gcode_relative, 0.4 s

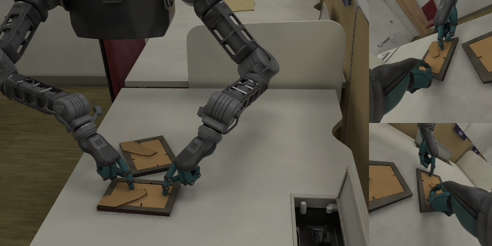R 562 75 15, 2 4 -100, 57 82 5, 0, tips 33 78 94, 29 110 121, 5 40 64, -10 38 58. L 572 284 16, 1 -1 -100, -71 71 -2, 0, tips 33 -78 94, 30 -113 119, 5 -40 64, -10 -38 59. Base. Camera 1763 473 813, -88 -14 -45, -13 99 -5

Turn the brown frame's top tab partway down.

T2 G91 G1 X24.5 Y-21.4 Z19.7
T2 M100 (index) -1.2 3.4 1.4
